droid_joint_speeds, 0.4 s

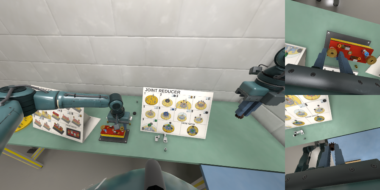R joints 105 73 -89 112 -80 103 -140, 391 -349 327, -1 -1 -100, 0 -100 1, 13. L joints 84 40 -106 104 80 -72 -114, 429 160 98, 0 0 -100, 1 100 0, 34. Torso joints 460. Base. Head 5 38. Camera 115 8 600, 78 7 -62, 9 -100 0

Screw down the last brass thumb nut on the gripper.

[0.00, 0.00, 0.00, 0.00, 0.00, 0.00, 0.00, 1.00, -0.10, 0.02, 0.12, 0.00, -0.05, -0.08, 2.19, 0.69, 0.000, 0.000, 0.000, 0.000, 0.00, 0.00]
